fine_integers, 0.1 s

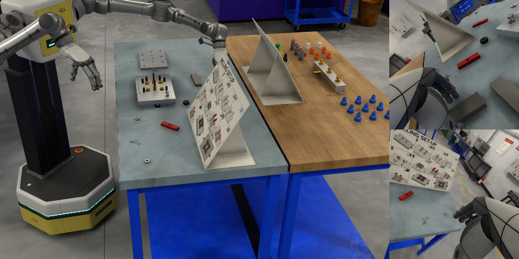R 581 -300 261, 0 0 -100, 100 0 0, 104, tips 9 -10 133, 25 112 135, 7 113 135, -11 113 131. L 769 384 28, 2 -3 -100, -65 76 -4, 46, tips 14 -20 134, 25 -82 135, 7 -81 135, -11 -43 71. Base. Camera 1725 -1398 1035, -44 72 -54, 85 52 0
58060,-30034,26056,-22195,-22208,24,10370,877,-988,13310,2490,11225,13492,653,11269,13534,-1139,11308,13135,76871,38426,2832,-10867,29381,-545,4584,1350,-1961,13394,2544,-8189,13528,663,-8141,13522,-1072,-4335,7134,0,0,0

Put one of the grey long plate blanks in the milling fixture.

58034,-30026,26071,-22191,-22205,11,10370,878,-985,13311,2491,11221,13493,655,11266,13535,-1140,11305,13136,76787,38429,1797,-10881,29369,-538,4635,1353,-1881,13401,2545,-8136,13501,660,-8149,13486,-1045,-4334,7160,3,0,-3
